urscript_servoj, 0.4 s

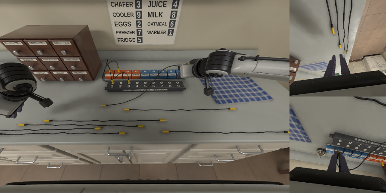R joints 97 51 -104 115 48 -61 71, 589 -197 98, 69 7 -72, -11 99 -1, 8. L joints 114 75 -125 120 57 -108 -48, 369 534 85, -1 71 -71, -100 -1 0, 17. Torso joints 400. Base. Head 0 50. Camera 147 0 450, 64 0 -77, 0 -100 0
servoj([1.6950, 0.8913, -1.8096, 2.0039, 0.8445, -1.0646, 1.2439]) # right
rq_move(238) # right
servoj([1.9845, 1.3057, -2.1824, 2.0865, 0.9908, -1.8852, -0.8328]) # left
rq_move(222) # left
set_torso([0.400])
set_base([0.000, 0.000, 0.0000])
set_head([-0.0014, 0.8729])

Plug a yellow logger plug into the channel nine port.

servoj([1.6569, 0.8863, -1.8314, 2.0042, 0.7684, -1.0440, 1.3096]) # right
rq_move(255) # right
servoj([2.0435, 1.2943, -2.2500, 2.0865, 1.0053, -1.8691, -0.8225]) # left
set_base([0.000, 0.000, -0.0001])
